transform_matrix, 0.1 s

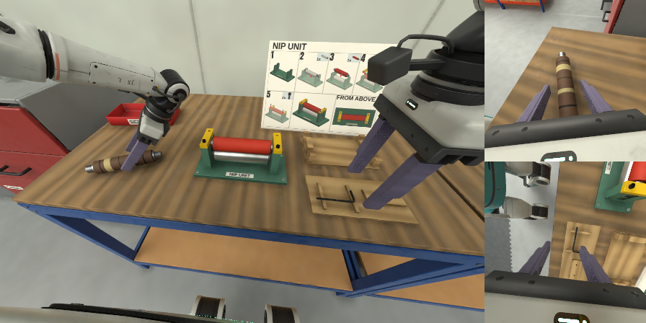R 350 -198 134, 0 0 -100, 100 -2 0, 70. L 465 382 34, -29 64 -71, 91 42 0, 72. Base. Head 6 46. Camera 150 8 375, 69 7 -72, 10 -100 0
right matrix: 0.018 1.000 -0.003 0.350 1.000 -0.018 -0.004 -0.198 -0.004 -0.003 -1.000 0.134; gripper: 0.070
left matrix: -0.297 0.908 -0.295 0.465 0.647 0.418 0.638 0.382 0.702 -0.001 -0.712 0.034; gripper: 0.072
base: 0.000 0.000 0.000
head: 0.098 0.798

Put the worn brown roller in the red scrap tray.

right matrix: 0.019 1.000 -0.002 0.350 1.000 -0.019 -0.002 -0.198 -0.002 -0.001 -1.000 0.134
left matrix: -0.297 0.908 -0.294 0.461 0.647 0.419 0.637 0.393 0.702 -0.001 -0.712 0.022; gripper: 0.032
